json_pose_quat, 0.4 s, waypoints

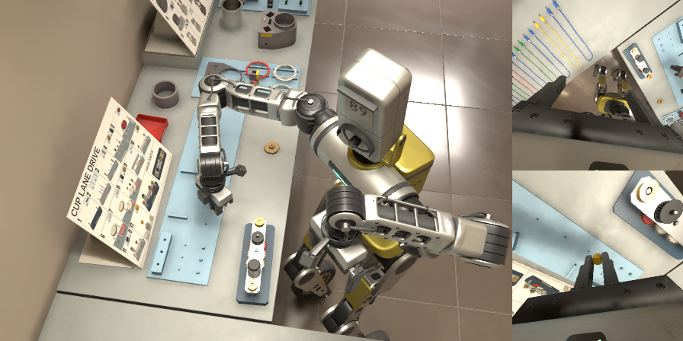R 374 -213 115, 1 0 -100, -14 99 0, 17. L 331 231 474, 0 0 -100, 0 -100 0, 110. Base. Camera 714 584 1482, -30 -50 -81, -85 52 -1
{"right": {"position": [0.374, -0.213, 0.115], "rotation": [0.003, -0.073, 0.997, 0.001], "gripper": 0.017}, "left": {"position": [0.331, 0.231, 0.474], "rotation": [0.000, -1.000, 0.000, 0.000], "gripper": 0.110}, "base": [0.000, 0.000, 0.000]}

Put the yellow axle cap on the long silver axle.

{"right": {"position": [0.333, -0.130, 0.128], "rotation": [0.000, -0.299, 0.954, 0.002], "gripper": 0.000}}
